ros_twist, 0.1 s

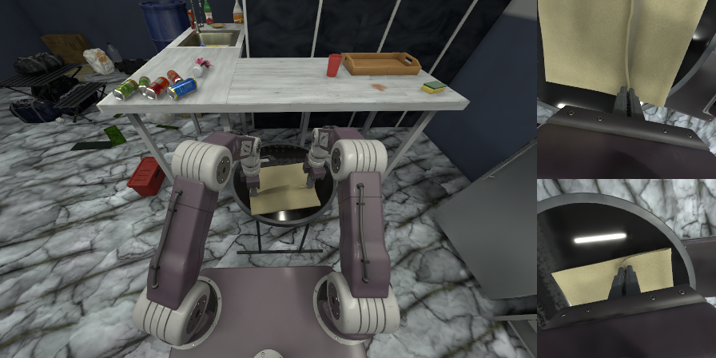R 517 -197 585, 0 0 -100, -99 -13 0, 4. L 478 53 585, -1 0 -100, -99 -13 1, 4. Camera 20 -2 1225, 64 -1 -77, -2 -100 0

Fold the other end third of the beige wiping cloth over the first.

right_twist: {linear: {x: 0.006, y: 0.003, z: -0.002}, angular: {x: 0.00, y: 0.00, z: 0.00}}
right_gripper: {position: 0.000}
left_twist: {linear: {x: 0.000, y: 0.000, z: 0.000}, angular: {x: 0.00, y: 0.00, z: 0.00}}
left_gripper: {position: 0.006}
